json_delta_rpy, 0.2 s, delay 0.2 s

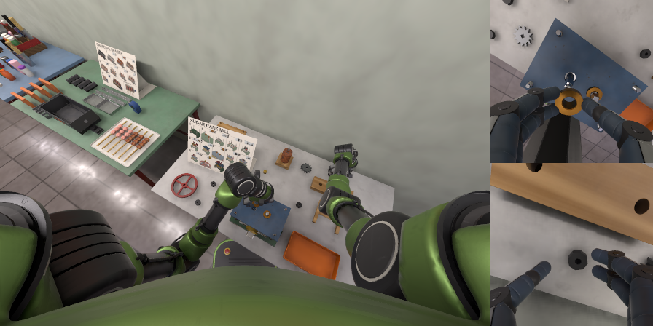R 545 -551 65, 0 0 -100, 2 100 0, 50, tips 0 -34 146, 12 33 146, -12 33 147. L 296 -51 301, 0 3 -100, 0 -100 -3, 25, tips 0 20 145, 12 -22 146, -12 -21 146. Base. Head 0 60. Camera 100 -2 957, 50 0 -87, 0 -100 0

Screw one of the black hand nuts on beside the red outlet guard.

{"left": {"grip": 0.08}}
